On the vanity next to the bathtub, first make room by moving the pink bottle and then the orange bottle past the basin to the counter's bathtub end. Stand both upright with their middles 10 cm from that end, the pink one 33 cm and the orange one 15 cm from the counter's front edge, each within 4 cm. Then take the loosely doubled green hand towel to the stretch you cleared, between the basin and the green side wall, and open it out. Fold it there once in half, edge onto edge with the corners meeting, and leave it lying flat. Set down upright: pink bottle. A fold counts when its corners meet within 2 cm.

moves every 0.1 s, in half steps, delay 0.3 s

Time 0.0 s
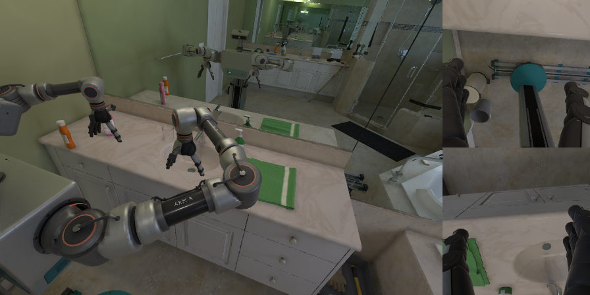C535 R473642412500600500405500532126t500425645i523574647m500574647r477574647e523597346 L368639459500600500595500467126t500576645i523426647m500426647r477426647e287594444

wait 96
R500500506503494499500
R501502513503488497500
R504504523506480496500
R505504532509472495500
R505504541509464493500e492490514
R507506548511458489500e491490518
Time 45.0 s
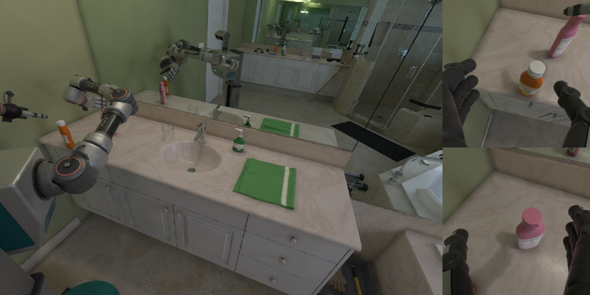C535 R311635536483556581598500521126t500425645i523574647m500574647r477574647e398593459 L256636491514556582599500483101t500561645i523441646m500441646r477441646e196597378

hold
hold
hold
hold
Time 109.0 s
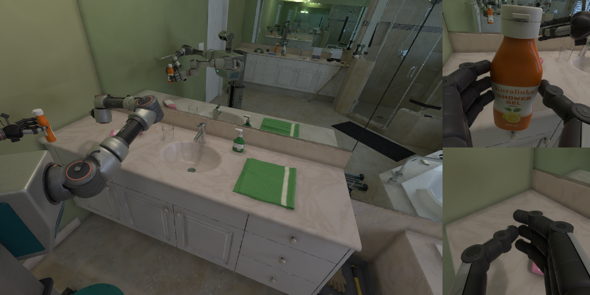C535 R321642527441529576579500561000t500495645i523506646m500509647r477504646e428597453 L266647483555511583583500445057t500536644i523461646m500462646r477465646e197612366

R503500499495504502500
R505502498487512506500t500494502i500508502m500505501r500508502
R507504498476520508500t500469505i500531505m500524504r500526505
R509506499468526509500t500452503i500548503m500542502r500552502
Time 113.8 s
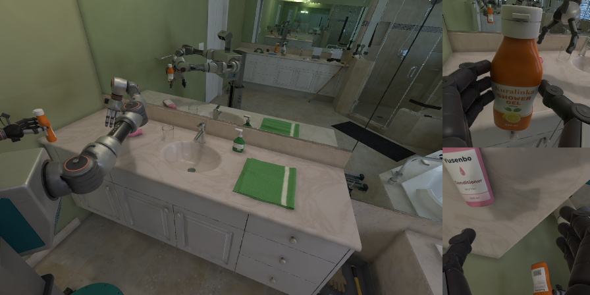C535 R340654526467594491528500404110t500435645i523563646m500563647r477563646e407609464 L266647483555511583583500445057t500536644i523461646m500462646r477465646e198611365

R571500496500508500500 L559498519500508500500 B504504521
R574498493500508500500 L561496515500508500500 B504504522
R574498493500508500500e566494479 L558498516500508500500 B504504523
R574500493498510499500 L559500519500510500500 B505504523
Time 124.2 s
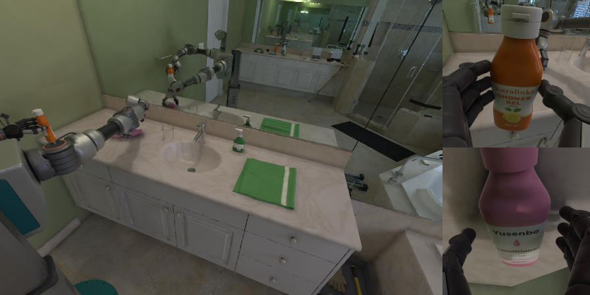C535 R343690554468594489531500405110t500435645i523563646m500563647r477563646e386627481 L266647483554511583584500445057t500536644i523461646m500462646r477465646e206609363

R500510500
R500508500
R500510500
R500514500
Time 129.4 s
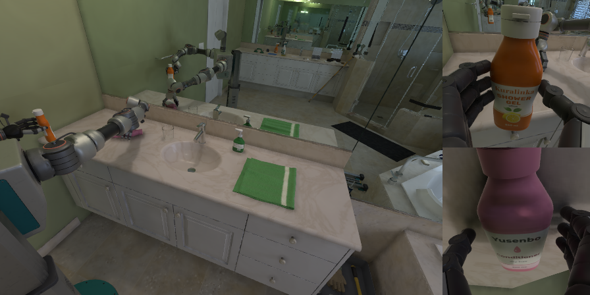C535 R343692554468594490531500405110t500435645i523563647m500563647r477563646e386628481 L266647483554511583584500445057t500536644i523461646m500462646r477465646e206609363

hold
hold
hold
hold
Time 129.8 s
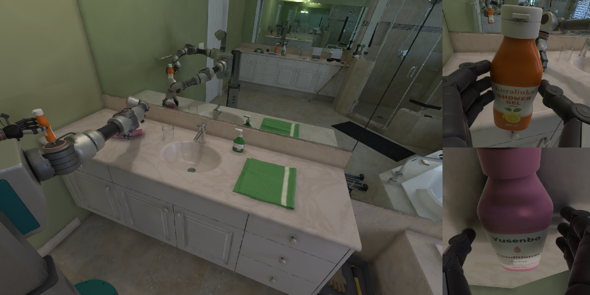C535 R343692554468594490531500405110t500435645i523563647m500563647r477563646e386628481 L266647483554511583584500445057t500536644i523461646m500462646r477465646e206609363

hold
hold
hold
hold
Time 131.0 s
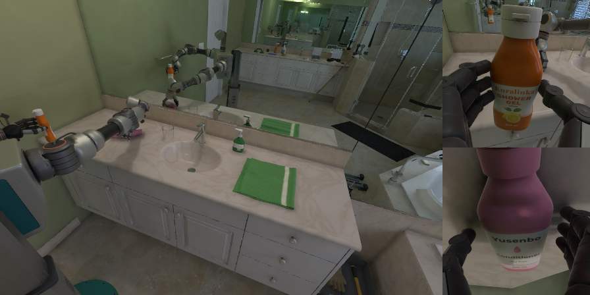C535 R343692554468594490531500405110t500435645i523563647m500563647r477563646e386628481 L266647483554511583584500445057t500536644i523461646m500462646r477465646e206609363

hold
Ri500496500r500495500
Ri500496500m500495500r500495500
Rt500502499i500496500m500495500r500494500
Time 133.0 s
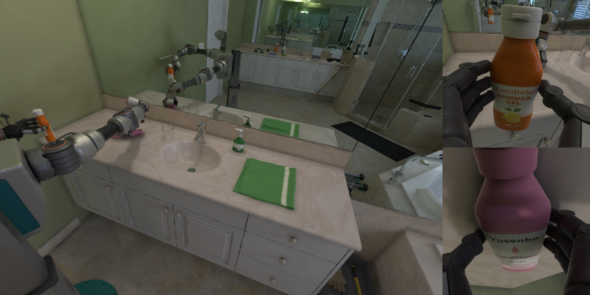C535 R343692554468594490531500405073t500453645i523541647m500544647r477545646e386628481 L266647483554511583584500445057t500536644i523461646m500462646r477465646e206609363

Rt500523497i500488498m500488499r500489499
Rt500524496i500486498m500486498r500488499
hold
hold
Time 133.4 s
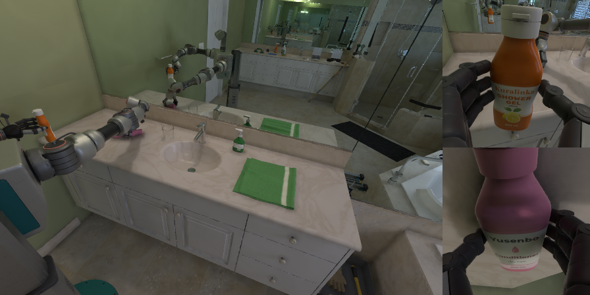C535 R343692554468594490531500405070t500455645i523541647m500542647r477542647e386628481 L266647483554511583584500445057t500536644i523461646m500462646r477465646e206609363

hold
hold
hold
hold
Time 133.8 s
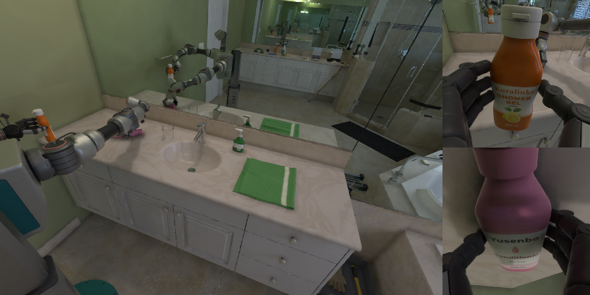C535 R343693554468594490531500405069t500455645i523540647m500542647r477542647e386628481 L266647483554511583584500445057t500536644i523461646m500462646r477465646e206609363

hold
hold
hold
hold
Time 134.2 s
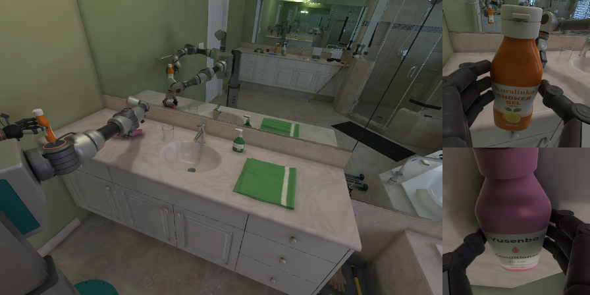C535 R343693554468594490531500405069t500455645i523540647m500542647r477542647e386628481 L266647483554511583584500445057t500536644i523461646m500462646r477465646e206609363

hold
hold
hold
hold
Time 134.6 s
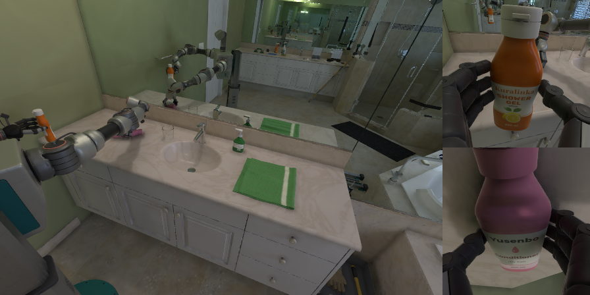C535 R343693554468594490531500405069t500455645i523540647m500542647r477542647e386628481 L266647483554511583584500445057t500536644i523461646m500462646r477465646e206609363

hold
hold
hold
hold
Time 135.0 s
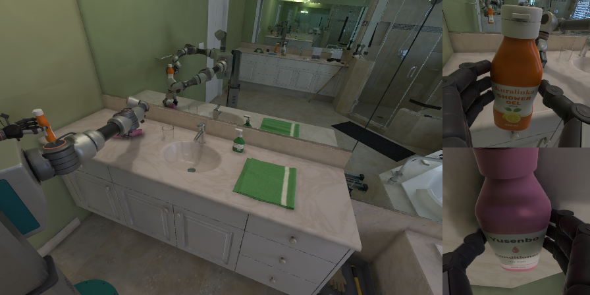C535 R343693554468594490531500405069t500455645i523540647m500542647r477542647e386628481 L266647483554511583584500445057t500536644i523461646m500462646r477465646e206609363

hold
hold
hold
hold
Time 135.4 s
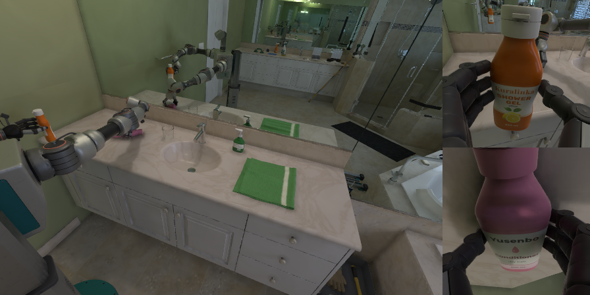C535 R343693554468594490531500405069t500455645i523540647m500542647r477542647e386628481 L266647483554511583584500445057t500536644i523461646m500462646r477465646e206609363

hold
hold
hold
hold
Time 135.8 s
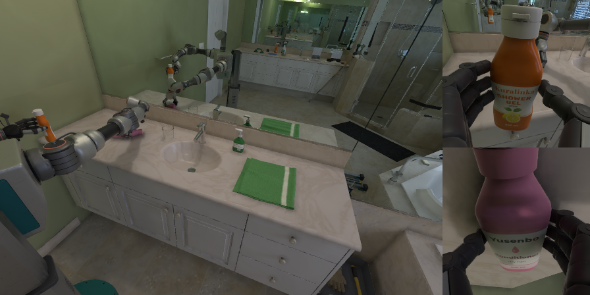C535 R343693554468594490531500405069t500455645i523540647m500542647r477542647e386628481 L266647483554511583584500445057t500536644i523461646m500462646r477465646e206609363

hold
hold
hold
hold
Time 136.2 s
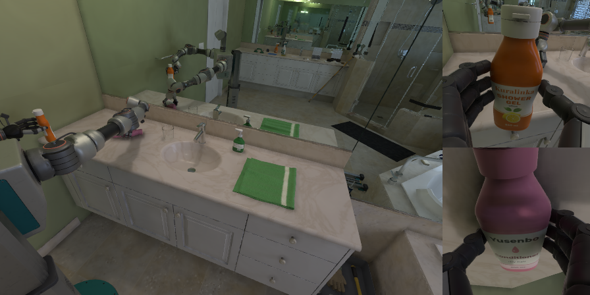C535 R343693554468594490531500405069t500455645i523540647m500542647r477542647e386628481 L266647483554511583584500445057t500536644i523461646m500462646r477465646e206609363

hold
hold
hold
hold
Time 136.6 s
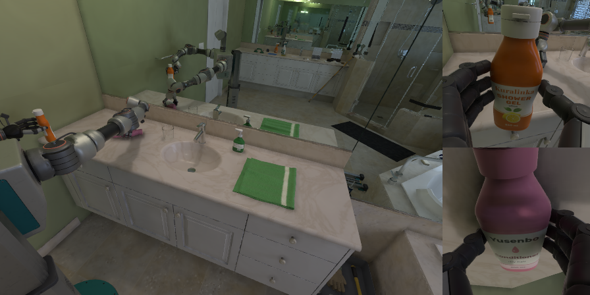C535 R343693554468594490531500405069t500455645i523540647m500542647r477542647e386628481 L266647483554511583584500445057t500536644i523461646m500462646r477465646e206609363

hold
hold
hold
hold
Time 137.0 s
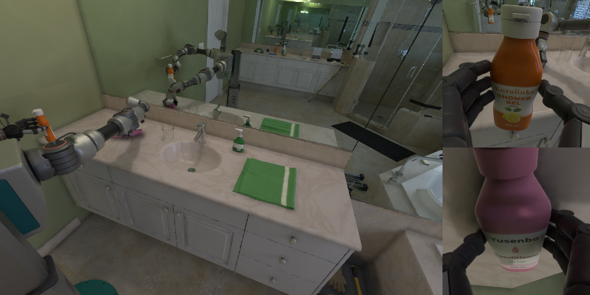C535 R343693554468594490531500405069t500455645i523540647m500542647r477542647e386628481 L266647483554511583584500445057t500536644i523461646m500462646r477465646e206609363

hold
hold
hold
hold
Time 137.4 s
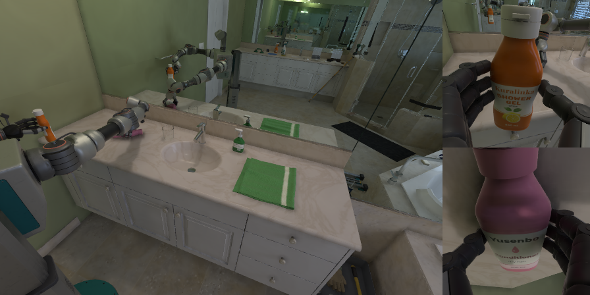C535 R343693554468594490531500405069t500455645i523540647m500542647r477542647e386628481 L266647483554511583584500445057t500536644i523461646m500462646r477465646e206609363

hold
hold
hold
hold
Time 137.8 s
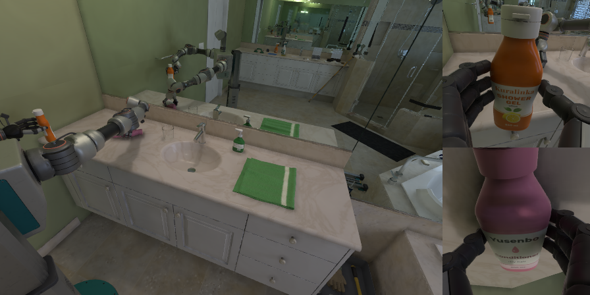C535 R343693554468594490531500405069t500455645i523540647m500542647r477542647e386628481 L266647483554511583584500445057t500536644i523461646m500462646r477465646e206609363

hold
hold
hold
hold
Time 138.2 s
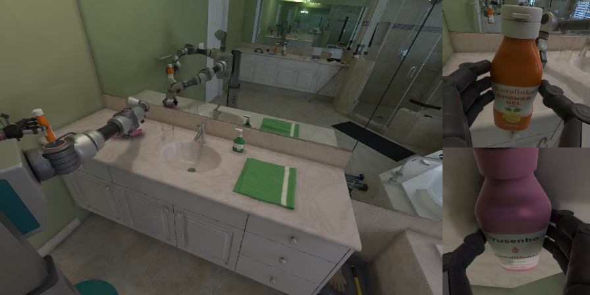C535 R343693554468594490531500405069t500455645i523540647m500542647r477542647e386628481 L266647483554511583584500445057t500536644i523461646m500462646r477465646e206609363

hold
hold
hold
hold
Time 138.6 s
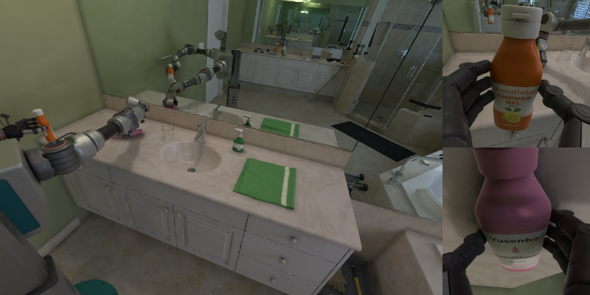C535 R343693554468594490531500405069t500455645i523540647m500542647r477542647e386628481 L266647483554511583584500445057t500536644i523461646m500462646r477465646e206609363

hold
hold
hold
hold
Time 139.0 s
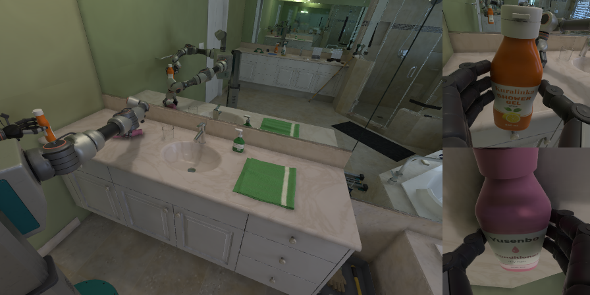C535 R343693554468594490531500405069t500455645i523540647m500542647r477542647e386628481 L266647483554511583584500445057t500536644i523461646m500462646r477465646e206609363

hold
hold
hold
hold
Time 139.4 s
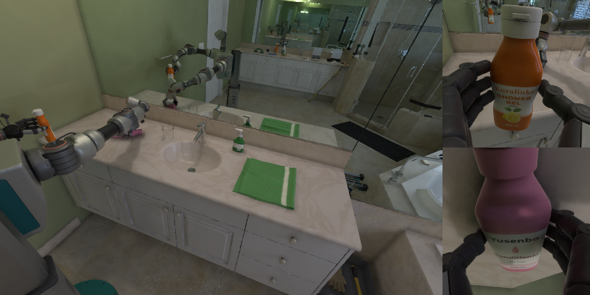C535 R343693554468594490531500405069t500455645i523540647m500542647r477542647e386628481 L266647483554511583584500445057t500536644i523461646m500462646r477465646e206609363

hold
hold
hold
hold
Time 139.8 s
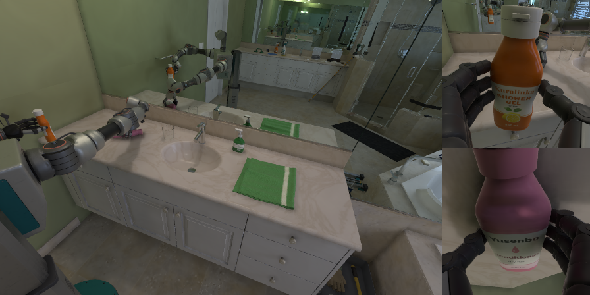C535 R343693554468594490531500405069t500455645i523540647m500542647r477542647e386628481 L266647483554511583584500445057t500536644i523461646m500462646r477465646e206609363

hold
hold
hold
R501488498
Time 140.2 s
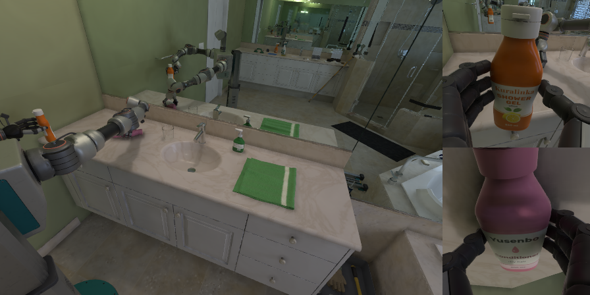C535 R343693554468594490531500405069t500455645i523540647m500542647r477542647e386628481 L266647483554511583584500445057t500536644i523461646m500462646r477465646e206609363

R499476497
R498460495
R497444490
R496438488504496500500
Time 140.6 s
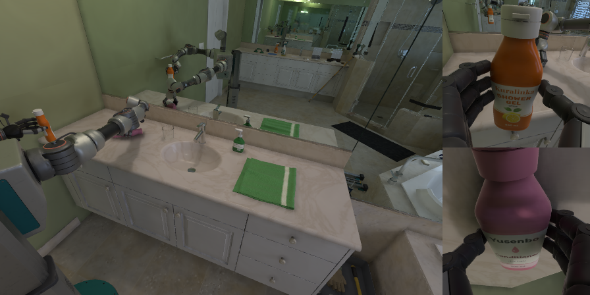C535 R343690554468594490531500405069t500455645i523540646m500542647r477542647e387627481 L266647483554511583584500445057t500536644i523461646m500462646r477465646e206609363

R496440488510492497500
R493448486515486495500
R489456485523478492500
R486460481528474489500
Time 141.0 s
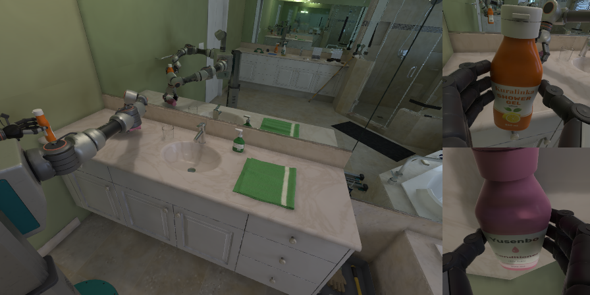C535 R342678552469595492534503406069t500455645i523540646m500542647r477541647e392621479 L266647483554511583584500445057t500536644i523461646m500462646r477465646e206609363

R487460480530474490500
R487460480531472493500
R486462481532472491500
R488464482530474490500
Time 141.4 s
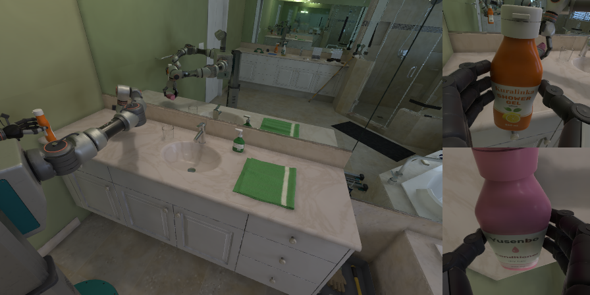C535 R340671549476597505549517414069t500455645i523540646m500542647r477542647e399617477 L266647483554511583584500445057t500536644i523461646m500462646r477465646e206609363

R488468480530474490500
R487470480530472490500
R488470480530472490500
R488472480530472490500
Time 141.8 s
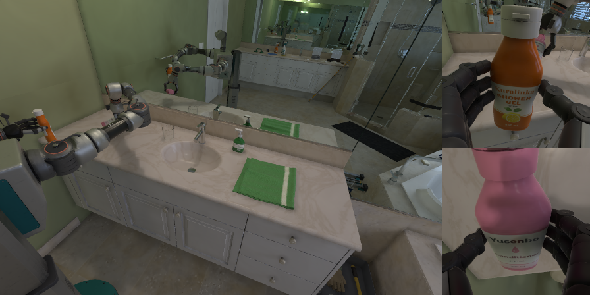C535 R337663546480595524567531433069t500455645i523540646m500542647r477542647e407615474 L266647483554511583584500445057t500536644i523461646m500462646r477465646e206609363

R488472480530474490500
R488474480530474488500
R488476480532472489500
R487478480532472491500
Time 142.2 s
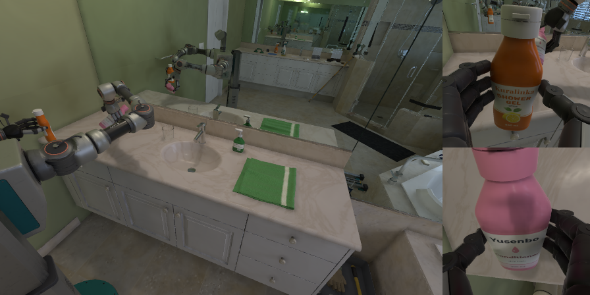C535 R334657542480589542582538458069t500455645i523540646m500542647r477542647e413615470 L266647483554511583584500445057t500536644i523461646m500462646r477465646e206609363

R488482480530472490500
R490484483530472490500
R490484483532474491500
R490486481532474491500
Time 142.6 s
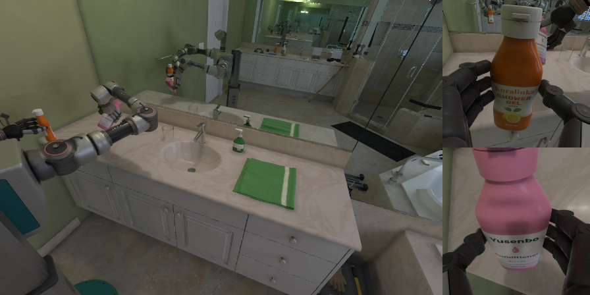C535 R331652538476578558591538486069t500455645i523540646m500542647r477542647e418616467 L266647483554511583584500445057t500536644i523461646m500462646r477465646e206609363

R488486480530472490500
R490488481530472490500
R490492483532472491500
R490492483532474489500
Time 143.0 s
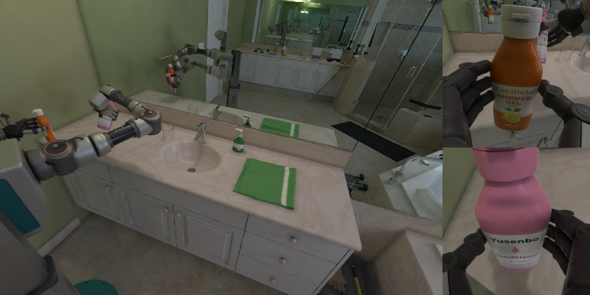C535 R328648534467563571594529518069t500455645i523540646m500542647r477542647e424618462 L266647483554511583584500445057t500536644i523461646m500462646r477465646e206609363

R490492483530474488500
R490492483530474490500
R493494484526476493500
R494496487519482495500
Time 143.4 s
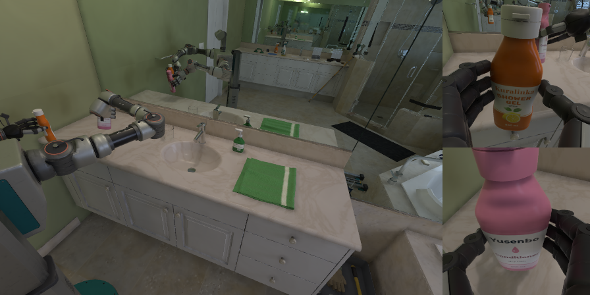C535 R326646531458550576590516540069t500455645i523540646m500542647r477542647e428620459 L266647483554511583584500445057t500536644i523461646m500462646r477465646e206609363

R497496492512488496500
R498496495507494498500
R499498497
R501498498500500500500
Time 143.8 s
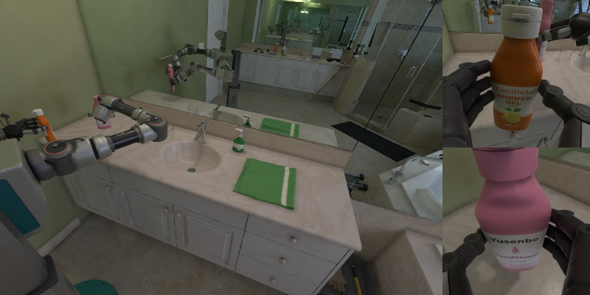C535 R324645529448539576583502555069t500455645i523540646m500542646r477541647e432621455 L266647483554511583584500445057t500536644i523461646m500462646r477465646e206609363

hold
hold
hold
R500498500
hold
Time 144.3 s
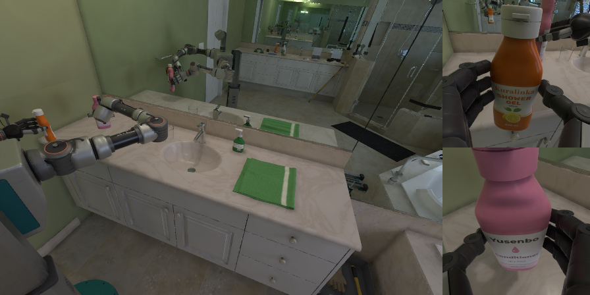C535 R324645528447538576582500557069t500455645i523540646m500542646r477542647e433622455 L266647483554511583584500445057t500536644i523461646m500462646r477465646e206609363

hold
hold
hold
hold
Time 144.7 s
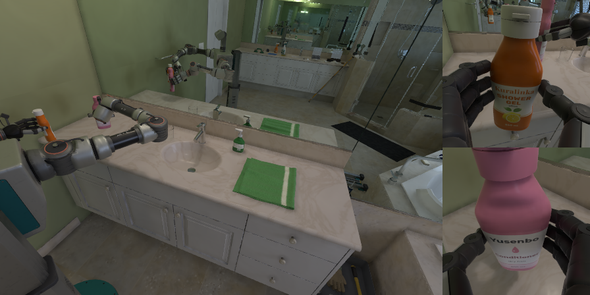C535 R324645529447538576582500557069t500455645i523540646m500542646r477542647e433622455 L266647483554511583584500445057t500536644i523461646m500462646r477465646e206609363

hold
hold
hold
hold
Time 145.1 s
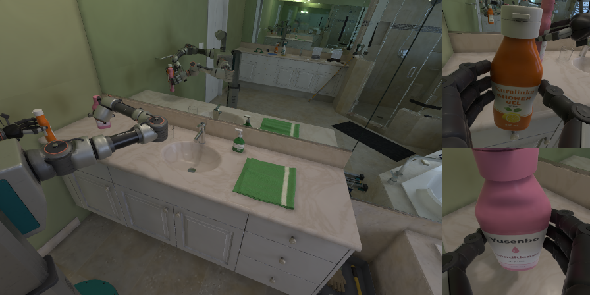C535 R324645529447538576582500557069t500455645i523540646m500542646r477542647e433622455 L266647483554511583584500445057t500536644i523461646m500462646r477465646e206609363

hold
hold
hold
hold
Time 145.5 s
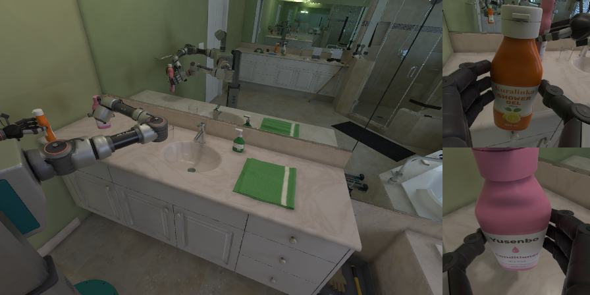C535 R324645529447538576582500557069t500455645i523540646m500542646r477542647e433622455 L266647483554511583584500445057t500536644i523461646m500462646r477465646e206609363

hold
hold
hold
hold
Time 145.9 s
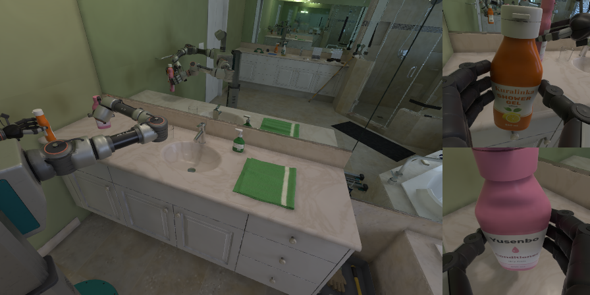C535 R324645529447538576582500557069t500455645i523540646m500542646r477542647e433622455 L266647483554511583584500445057t500536644i523461646m500462646r477465646e206609363

hold
hold
hold
hold
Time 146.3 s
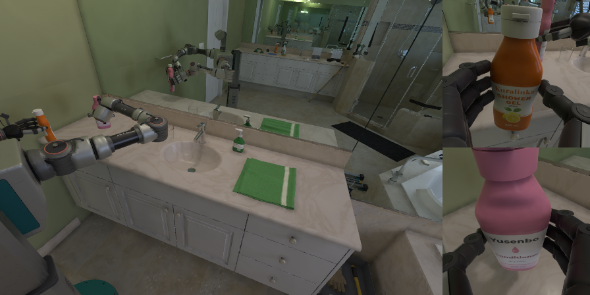C535 R324645529447538576582500557069t500455645i523540646m500542646r477542647e433622455 L266647483554511583584500445057t500536644i523461646m500462646r477465646e206609363

hold
hold
hold
hold
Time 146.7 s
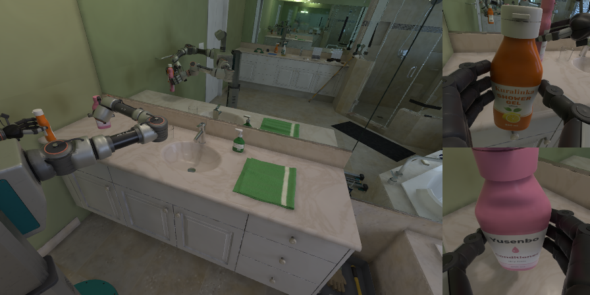C535 R324645529447538576582500557069t500455645i523540646m500542646r477542647e433622455 L266647483554511583584500445057t500536644i523461646m500462646r477465646e206609363

B499499499
B496498498
B491496497
B488493496
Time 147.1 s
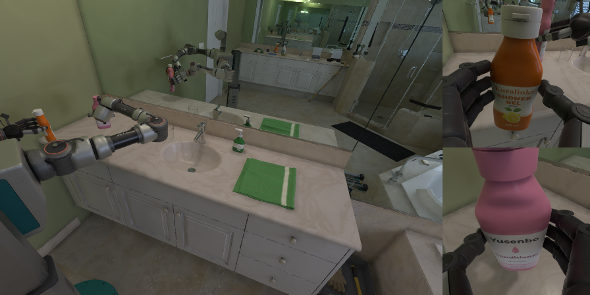C535 R324645529447538576582500557069t500455645i523540646m500542646r477542647e433622455 L266647483554511583584500445057t500536644i523461646m500462646r477465646e206609363

B484492495
B480491493
B477488492
B474486490
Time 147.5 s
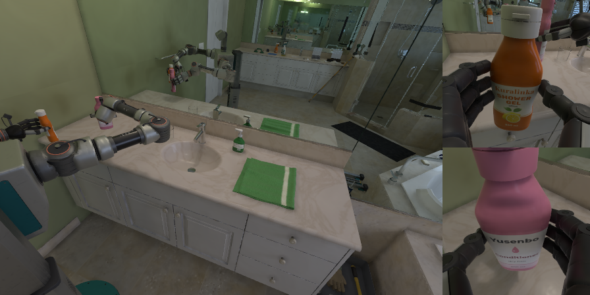C535 R329645528448538577583500556069t500455645i523540646m500542646r477542647e437622453 L270647483555511583583500445057t500536644i523461646m500462646r477465646e210609363

B471485489
B467483488
B464480487
B462478486
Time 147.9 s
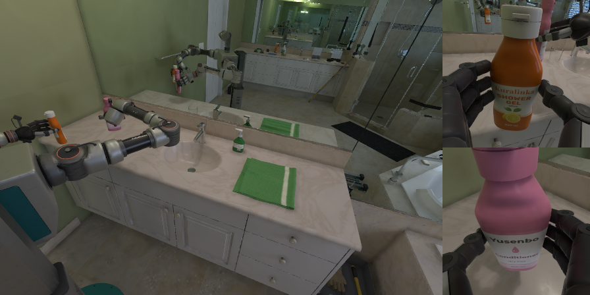C535 R344645524450538578584500554069t500455645i523540646m500542646r477541647e451622446 L285647481557511581582500443057t500536644i523461646m500462646r477465646e222609362

B459477485
B456475484
B454472483
B452470482
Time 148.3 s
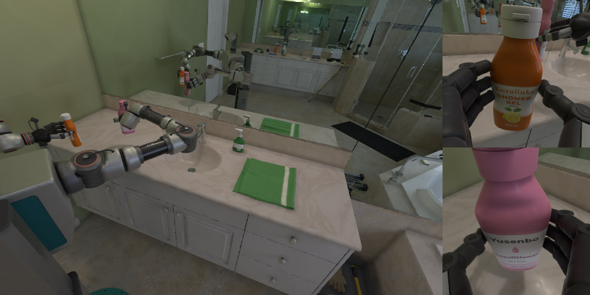C535 R370645518453538580586500551069t500455645i523540646m500542646r477542647e473622436 L309647477560511579579500439057t500536644i523461646m500462646r477465646e240609361

B450468481
B449465481
B448464480
B446463479
